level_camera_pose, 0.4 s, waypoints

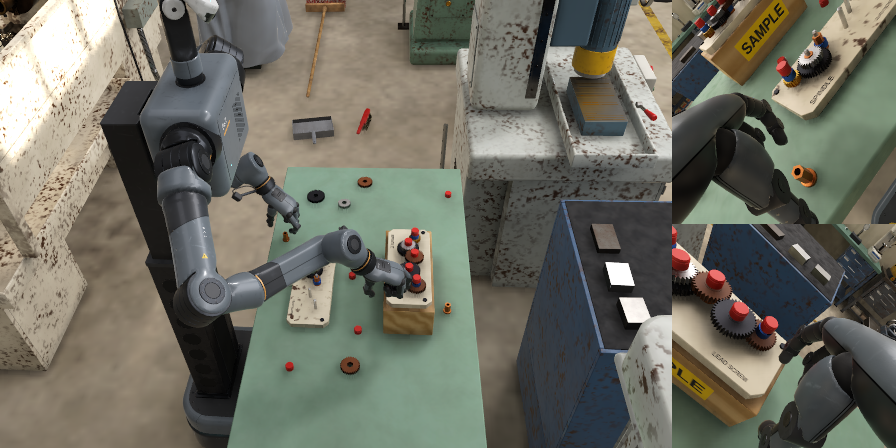R 68 1195 969, 0 100 0, 100 0 3, 43, tips 17 6 120, 27 87 121, 6 44 75, -13 40 67. L -222 1307 1325, 0 100 0, -90 0 44, 48, tips 17 6 124, 26 -74 110, 6 -44 75, -13 -41 66. Base. Camera 1358, -4 70 71, 100 5 0
R517799492500600500600500503043t500500500i500500500m500500500r500500500 L444827581500600500410500544048t500500500i500500500m500500500r500500500 B500500500

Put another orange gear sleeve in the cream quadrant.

L445831581500600500407500537035t500488495i499506498m500499500r500501500
